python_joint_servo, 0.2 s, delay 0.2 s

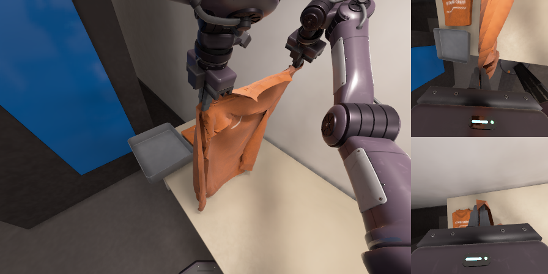R joints 89 16 -6 35 -57 -93 -82, 750 -374 634, 48 -27 -83, -77 -59 -25, 3. L joints 154 -1 -121 87 -73 52 113, 467 -6 635, 22 13 -97, -77 -58 -26, 3. Torso joints 933. Base. Head 0 45. Camera 130 -11 850, 71 0 -71, 0 -100 -1
right.servo_j([1.556, 0.283, -0.108, 0.608, -0.994, -1.618, -1.425])
right.gripper.move(0.003)
left.servo_j([2.690, -0.022, -2.114, 1.510, -1.276, 0.906, 1.978])
left.gripper.move(0.003)
torso.move(0.933)
base.move(0.000, 0.000, 0.000)
head.move(-0.001, 0.785)

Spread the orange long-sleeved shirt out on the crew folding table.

right.servo_j([1.553, 0.287, -0.110, 0.617, -0.997, -1.615, -1.423])
right.gripper.move(0.004)
left.servo_j([2.694, -0.025, -2.118, 1.511, -1.281, 0.913, 1.977])
left.gripper.move(0.001)
